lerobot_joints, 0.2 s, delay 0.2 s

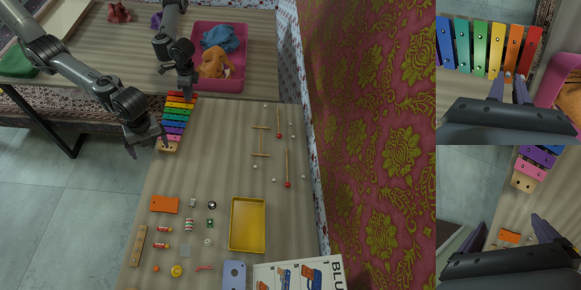R joints 28 -15 -26 66 0 -97 29, 533 32 945, 0 0 -100, 0 100 0, 94. L joints -16 15 -23 115 65 -98 19, 292 247 875, 0 0 -100, -84 54 0, 22. Torso joints 568. Base. Camera 1015 58 1618, -50 22 -84, 41 91 0
{"right_j1.pos": 28.1, "right_j2.pos": -14.9, "right_j3.pos": -25.6, "right_j4.pos": 65.9, "right_j5.pos": 0.0, "right_j6.pos": -97.4, "right_j7.pos": 29.4, "right_grip.pos": 100, "left_j1.pos": -16.2, "left_j2.pos": 15.4, "left_j3.pos": -23.0, "left_j4.pos": 114.6, "left_j5.pos": 65.3, "left_j6.pos": -97.8, "left_j7.pos": 19.0, "left_grip.pos": 23, "t1.pos": 568.2, "forward.pos": 0.0, "left.pos": 0.0, "turn_left.pos": 0.0}

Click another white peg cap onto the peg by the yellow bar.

{"right_j1.pos": 28.2, "right_j2.pos": -14.9, "right_j3.pos": -25.6, "right_j4.pos": 65.8, "right_j5.pos": 0.0, "right_j6.pos": -97.4, "right_j7.pos": 29.4, "right_grip.pos": 100, "left_j1.pos": -13.7, "left_j2.pos": 13.3, "left_j3.pos": -11.6, "left_j4.pos": 111.6, "left_j5.pos": 63.4, "left_j6.pos": -101.1, "left_j7.pos": 9.3, "left_grip.pos": 23, "t1.pos": 568.2, "forward.pos": 0.0, "left.pos": 0.0, "turn_left.pos": 0.0}
